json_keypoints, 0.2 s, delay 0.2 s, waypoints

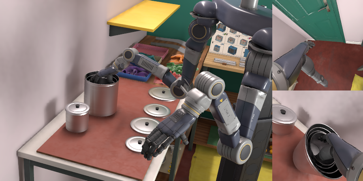R 435 -490 130, 6 2 -100, 89 -46 5, 83, tips 12 9 127, 21 106 124, 4 109 124, -13 110 120, -27 104 102. L 456 301 301, 0 0 -100, -98 -19 0, 96, tips 15 29 113, 21 -123 113, 4 -123 114, -13 -124 111, -29 -119 91. Base. Camera 896 1106 910, -34 -84 -42, -94 33 9
{"right": {"points": [427.7, -492.1, 250.0, 389.5, -466.7, 127.7, 481.0, -513.8, 132.8], "thumb": [12.2, 9.1, 127.2], "index": [20.6, 105.7, 124.1], "middle": [3.9, 108.7, 124.4], "ring": [-12.7, 109.7, 119.8], "little": [-26.9, 104.3, 102.2]}, "left": {"points": [455.6, 301.5, 421.4, 398.5, 290.2, 301.5, 512.5, 311.8, 301.3], "thumb": [14.9, 29.3, 113.0], "index": [21.1, -122.7, 113.1], "middle": [3.7, -123.2, 114.0], "ring": [-12.5, -123.6, 110.6], "little": [-28.8, -118.5, 90.9]}, "base": [0.0, 0.0, 0.000]}

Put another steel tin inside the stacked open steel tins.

{"right": {"points": [427.8, -493.5, 235.0, 383.9, -464.2, 112.6, 487.0, -517.1, 117.9], "thumb": [21.4, -37.8, 108.5], "index": [21.0, 109.7, 122.0], "middle": [2.9, 138.5, 110.3], "ring": [-13.5, 112.0, 118.9], "little": [-32.8, 113.3, 94.1]}, "left": {"points": [455.9, 302.0, 421.6, 398.9, 290.6, 301.7, 512.8, 312.2, 301.6], "thumb": [14.4, 29.5, 112.8], "index": [21.1, -122.5, 113.2], "middle": [3.7, -123.2, 113.9], "ring": [-12.5, -123.4, 110.7], "little": [-28.6, -118.9, 89.9]}, "base": [0.4, -0.4, 0.000]}
